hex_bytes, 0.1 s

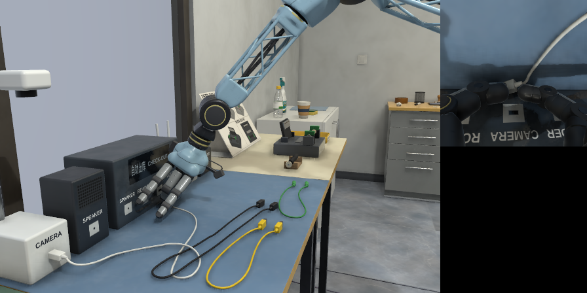R -147 364 1009, -47 88 6, -29 -9 -95, 10, tips 0 -18 157, 30 123 159, 0 15 160, -30 123 158. Camera 382, 0 21 98, 100 1 0

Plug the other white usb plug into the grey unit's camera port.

7FB8167FA800800800EDF800800800800800800800800800800800800
